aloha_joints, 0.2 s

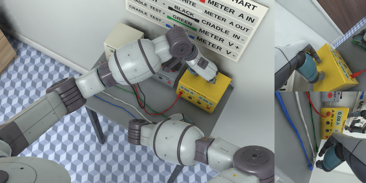R joints 96 31 -123 112 21 -115 77, 587 -236 33, 2 -85 -53, 100 -2 6, 6, tips 21 40 153, 24 77 154, 9 54 93. L joints 71 4 -44 74 56 -74 -52, 801 -169 145, 27 -1 -96, 0 100 -1, 19, tips 21 -32 152, 22 -88 154, 9 -54 90. Torso joints 509. Base. Camera 156 -221 1290, 36 20 -91, 49 -87 0
[1.231, 0.078, -0.769, 1.288, 0.984, -1.283, -0.902, 0.16, 0.021, -0.032, 0.152, 0.022, -0.088, 0.154, 0.009, -0.054, 0.090, 1.671, 0.537, -2.148, 1.960, 0.374, -2.006, 1.342, 0.05, 0.021, 0.040, 0.153, 0.024, 0.077, 0.154, 0.009, 0.054, 0.093, 0.509, 0.000, 0.000, 0.000]

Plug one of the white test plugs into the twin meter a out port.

[1.230, 0.077, -0.774, 1.272, 0.984, -1.283, -0.912, 0.20, 0.022, -0.027, 0.153, 0.022, -0.089, 0.155, 0.009, -0.054, 0.090, 1.671, 0.537, -2.147, 1.954, 0.374, -1.999, 1.339, 0.05, 0.021, 0.040, 0.153, 0.023, 0.077, 0.154, 0.009, 0.054, 0.092, 0.508, 0.000, 0.000, 0.000]
